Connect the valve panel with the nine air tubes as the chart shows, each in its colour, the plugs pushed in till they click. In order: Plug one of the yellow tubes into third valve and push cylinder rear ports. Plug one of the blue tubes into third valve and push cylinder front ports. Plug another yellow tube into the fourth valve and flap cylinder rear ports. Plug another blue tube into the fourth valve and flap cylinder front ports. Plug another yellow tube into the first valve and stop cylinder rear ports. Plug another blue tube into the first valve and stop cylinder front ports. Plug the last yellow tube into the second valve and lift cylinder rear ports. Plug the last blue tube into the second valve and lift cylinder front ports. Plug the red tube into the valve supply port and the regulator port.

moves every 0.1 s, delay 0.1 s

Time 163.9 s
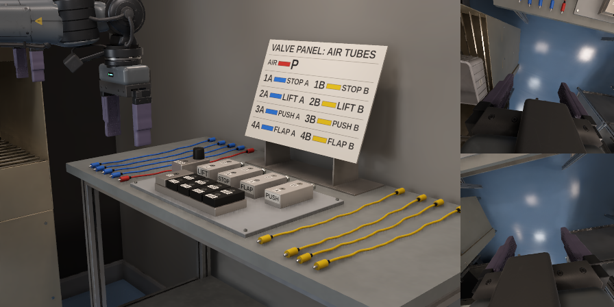C515 R454562497500600500565500424094e372508457 L374548605500600500565500424094e297504558

hold
R500503500 L500503500
R500509500e500509500 L500509500e500509500
R500515500e500517500 L500515500e500517500
R499517500e500519500 L499517500e500519500
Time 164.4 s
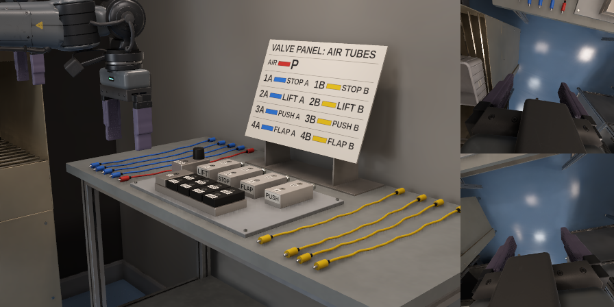C515 R454565497500600500565500424094e372509457 L374551605500600500565500424094e297506557

R500511500e500513500 L500511500e500513500
hold
hold
hold
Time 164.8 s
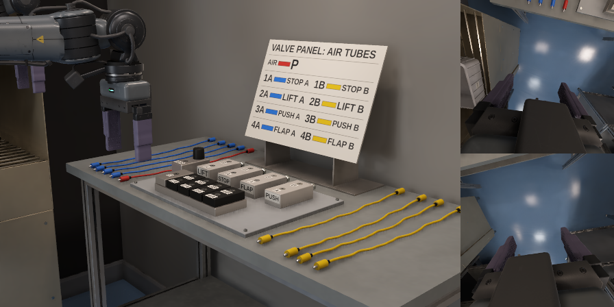C515 R454569497500600500565500424094e372515457 L374555604500600500565500424094e297511557

R500501500
hold
B501500499
B505500496
B513501490
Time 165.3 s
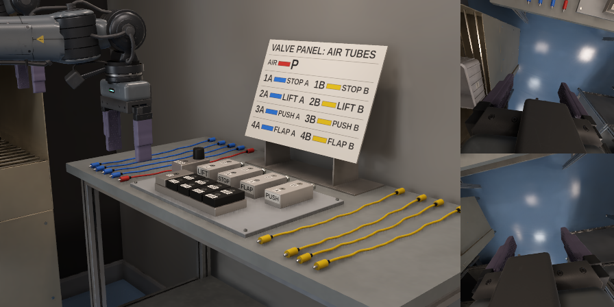C515 R454569496500600500565500424094e372515457 L374555604500600500564500424094e297511558

B521502483
B528502477
B534503472
B541503466
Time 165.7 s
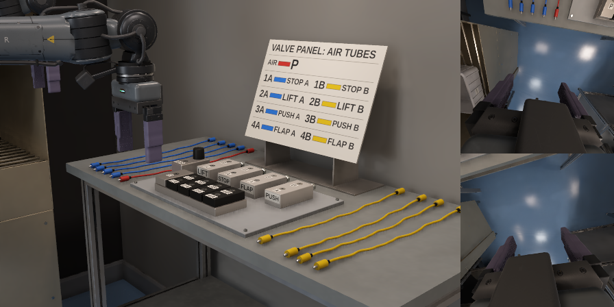C515 R460569495500600500561500421094e377515459 L385555606500600500561500421094e307511563

B547503461
B552503457
B557503453
B561503450
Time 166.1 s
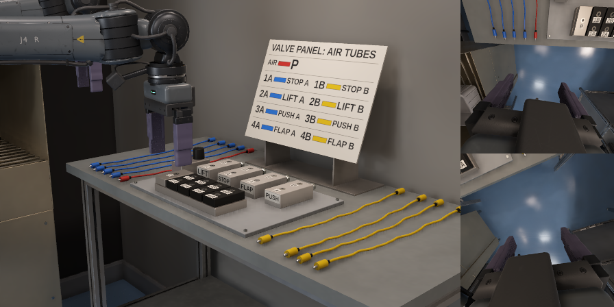C515 R475569489500600500551500414094e389515463 L414555608500600500551500414094e331511574

B565503447
B568503444
B569503443
B570503442
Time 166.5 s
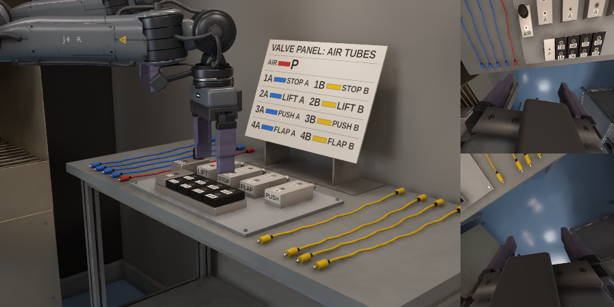C515 R495569478500600500537500407094e406515466 L454555606500600500537500407094e367511586

B571503442
B571503442
B569502443
B566502445
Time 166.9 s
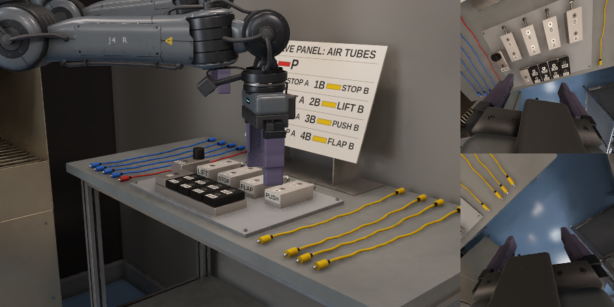C515 R516569462500600500520500402094e425515466 L498555595500600500520500402094e408511591

B564503447
B561503450
B556503453
B551503458
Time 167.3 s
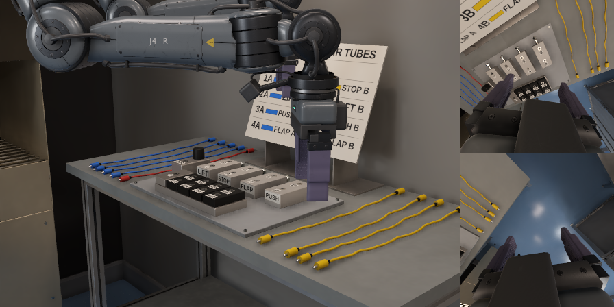C515 R531569444500600500503500400094e442515464 L535555578500600500503500400094e446511589

B546503462
B540503467
B533502472
B526502478
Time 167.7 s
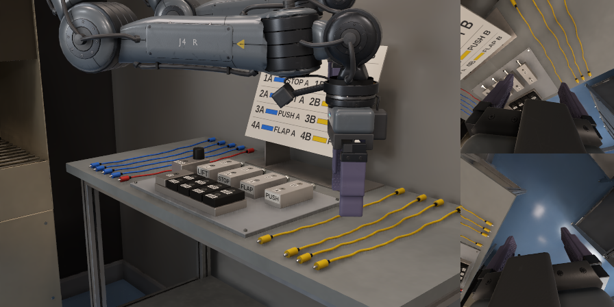C515 R540569430500600500491500400094e454515460 L560555563500600500491500400094e473511584

B519502484
B512501490
hold
hold
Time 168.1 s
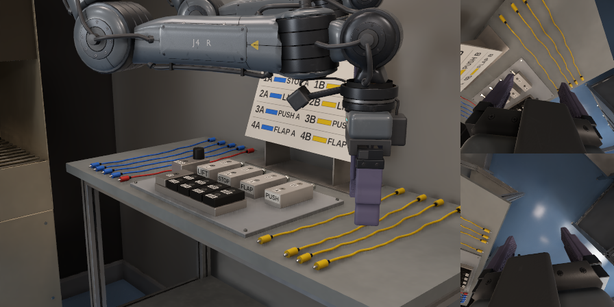C515 R544569423500600500486500401094e459515458 L571555555500600500486500401094e484511581

hold
hold
hold
hold
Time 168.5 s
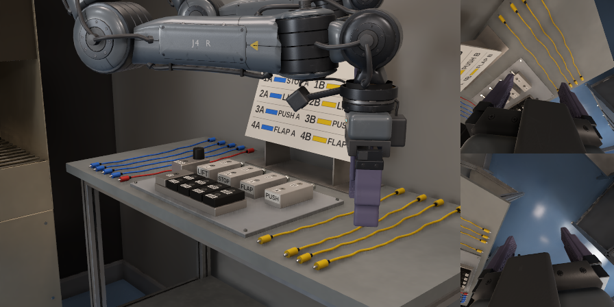C515 R543569423500600500486500401094e459515458 L570555555500600500486500401094e484511581

R491502511500498499460 L488502497500505499460
R481505522500496499460 L476505494500510498460
R470509533500494499460 L462510493499514498460
R467509538500492498500 L458510491499517497500e457517501
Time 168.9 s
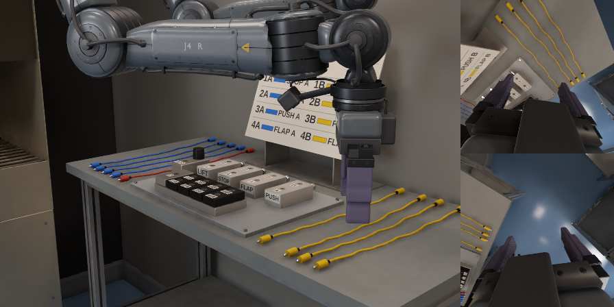C515 R539570428501600500489500401094e454517461 L565556553502600500479500402094e479514581

R465509541500492498460 L455510490499518497460
R465510542500492498460 L454510491499518497461
R465509542500492497468 L455510491498519497500
R464509541500492498500 L455510491498519497500
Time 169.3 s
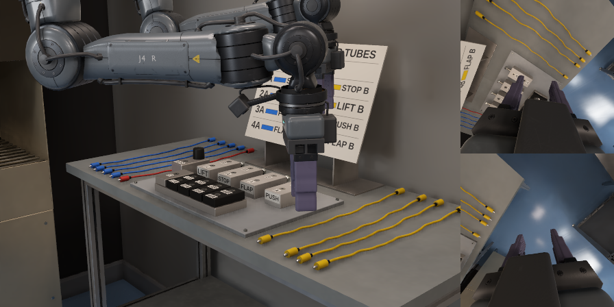C515 R525574445504600500501500400050e435523470 L546560549506600497454501411054e460521583

R465510541501492498500 L454510490498518498500
R466510541501492498500 L455510490498518498500
R465509541501492498500 L455510491497519498500
R464509540501492497500 L455510491497519498500
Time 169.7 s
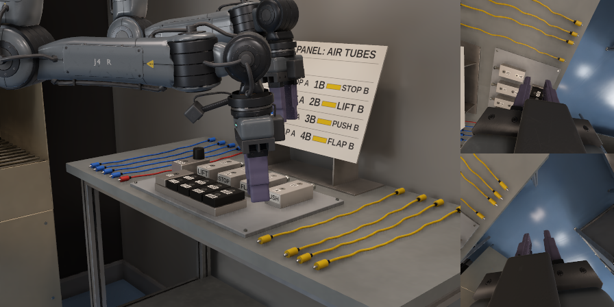C515 R509578464508600501513500401028e415522475 L526565545509599492430501428028e441523586

R464509540501492497500 L455510491497518498500
R465509541501492498500 L454510491497518498500
R466509542501492498500 L454510491497518499500
R467509540501492498500 L457510492497518499500
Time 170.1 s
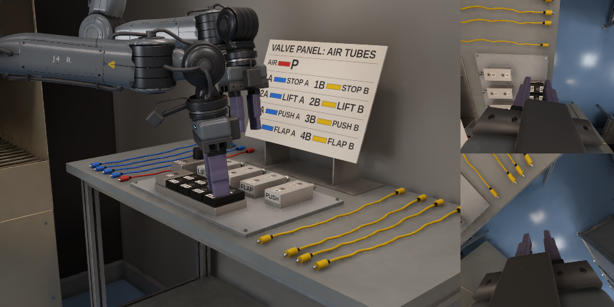C515 R493582482511599503525500403028e397518469 L506569541509598485413501451028e423521592

R472507532501494498500 L465508493497515499500
R480505523501496498500 L475505495498510500500
R490502512 L487503497499505500500
R498501503500499500500 L496501499499502500500
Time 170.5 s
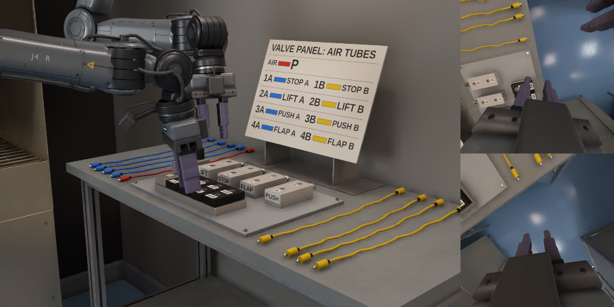C515 R480585496514599505534500406028e393515453 L490572538507598480404500471028e414518599

R501500501
hold
hold
B505499500
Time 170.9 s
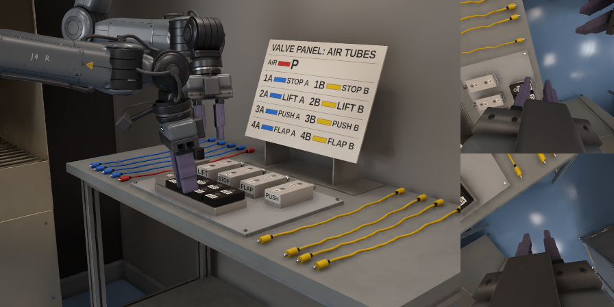C515 R480585497514599505535500406028e393514452 L489572538506598479404500473028e413517599

B514497499
B524494498
B534491496
B543489496
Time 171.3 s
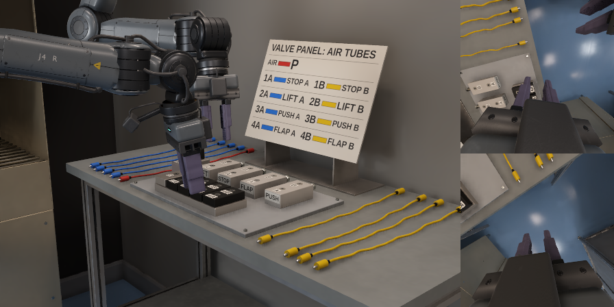C515 R485585495514599505535500406028e398514450 L494572536506598479404500473028e419518597

B550488495
B556487495
B560485494
B563484494
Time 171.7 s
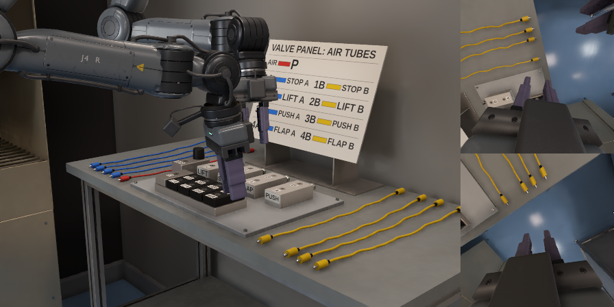C515 R505585486514599505533500406028e418514443 L515572527506598479403500474028e440518589

B565484494
R500500500 B565485494
B562485494
B559486494
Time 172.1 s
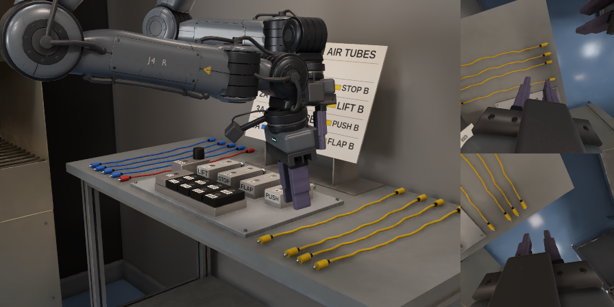C515 R531585473514599504532500405028e443514432 L542572514506598479403500476028e468518578

B554487494
B547488495
B540490496
B531492497
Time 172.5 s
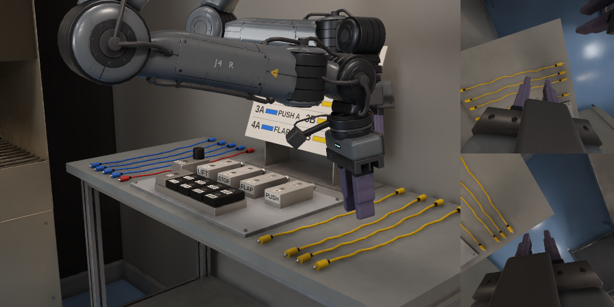C515 R553585462515599504530500405028e464514423 L565572503505598479403500478028e492518568

B522495498
B512497499
hold
hold
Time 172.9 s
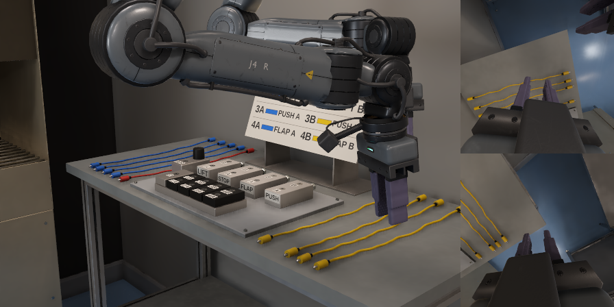C515 R563585457514599504529500404028e473514418 L575572498505598478402500478028e502518563

hold
hold
hold
hold
